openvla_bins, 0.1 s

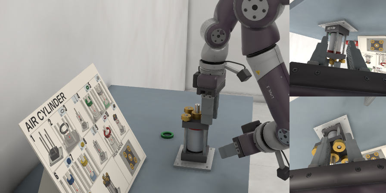R 170 53 1266, -2 94 35, -41 31 -86, 35. L 218 133 1207, -44 29 85, -85 18 -50, 42. Base. Camera 633, 1 -94 -35

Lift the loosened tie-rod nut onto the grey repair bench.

126 127 128 128 168 143 94 128 128 128 128 128 128 113 128 128 128
